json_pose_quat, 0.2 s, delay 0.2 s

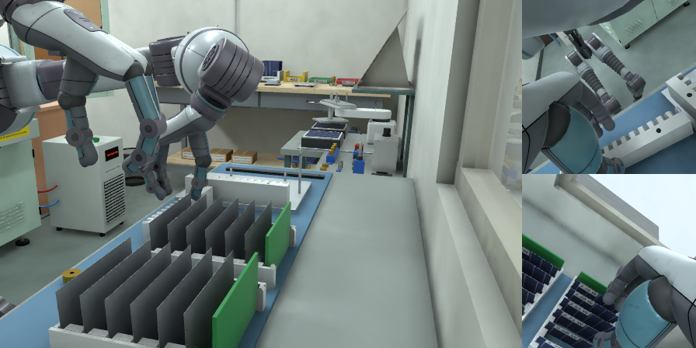R 669 -432 223, 0 0 -100, 99 -17 0, 43, tips 21 26 153, 30 89 155, 6 90 155. L 664 -118 80, 1 0 -100, 98 -22 1, 42, tips 21 -27 153, 30 -89 155, 5 -89 155. Base. Camera 885 -949 351, -8 96 -27, 100 9 2
{"right": {"position": [0.669, -0.432, 0.223], "rotation": [0.002, 0.764, 0.646, 0.000], "gripper": 0.043, "thumb": [0.021, 0.026, 0.153], "index": [0.030, 0.089, 0.155], "middle": [0.006, 0.090, 0.155]}, "left": {"position": [0.664, -0.118, 0.080], "rotation": [0.004, 0.781, 0.624, 0.004], "gripper": 0.042, "thumb": [0.021, -0.027, 0.153], "index": [0.030, -0.089, 0.155], "middle": [0.005, -0.089, 0.155]}, "base": [0.000, 0.000, 0.000]}

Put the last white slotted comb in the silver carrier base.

{"right": {"index": [0.030, 0.090, 0.154]}, "left": {"position": [0.664, -0.117, 0.050], "rotation": [0.001, 0.787, 0.617, 0.007], "middle": [0.005, -0.089, 0.154]}}
